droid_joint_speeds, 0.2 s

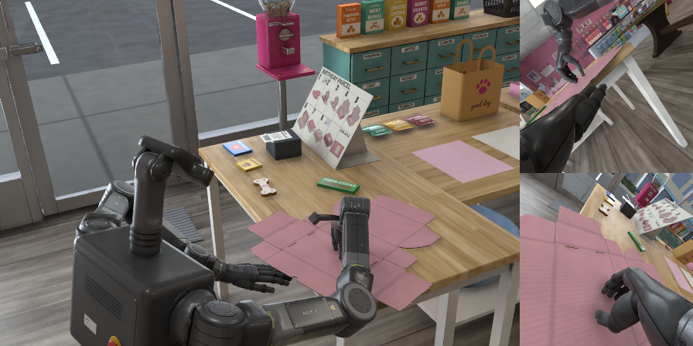R joints 85 13 -54 64 66 -71 -13, 681 -19 780, 0 0 -100, 62 79 0, 31, tips 15 24 124, 21 69 125, 4 70 125, -12 71 122, -28 73 110. L joints 90 53 -110 133 0 -48 82, 446 81 687, 28 -20 -94, -76 56 -34, 29, tips 56 -104 74, 27 -143 96, 4 -153 102, -17 -145 98, -40 -123 85. Torso joints 129. Base. Camera -402 -910 1738, 60 67 -45, 73 -69 -5

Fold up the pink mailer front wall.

[-0.01, 0.00, 0.00, 0.00, 0.00, 0.01, 0.00, 0.67, 0.000, 0.000, 0.000, 0.000, 0.000, 0.000, 0.000, 0.000, 0.000, 0.000, 0.000, 0.000, 0.000, 0.000, 0.000, 0.00, 0.00, 0.00, 0.00, 0.00, 0.00, 0.00, 0.69, 0.000, 0.000, 0.000, 0.000, 0.000, 0.000, 0.000, 0.000, 0.000, 0.000, 0.000, 0.000, 0.000, 0.000, 0.000, 0.000, 0.000, 0.000, 0.00]
